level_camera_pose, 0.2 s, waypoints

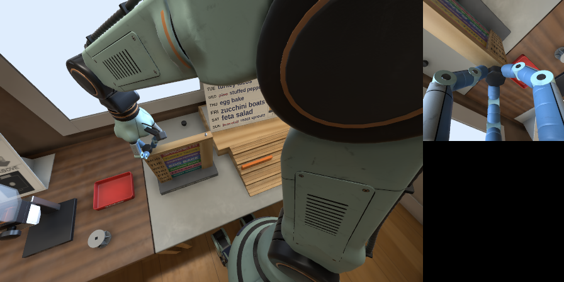R -197 415 268, -1 100 1, -85 0 -53, 22, tips 0 -17 145, 17 11 145, -17 11 146. Base. Camera 692, 0 82 57, 100 0 0
R451604317499600501415500447022t500500500i500500500m500500500 B500500500

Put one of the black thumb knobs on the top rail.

R451604317499600500400499491008t500513494i480489489m519490490
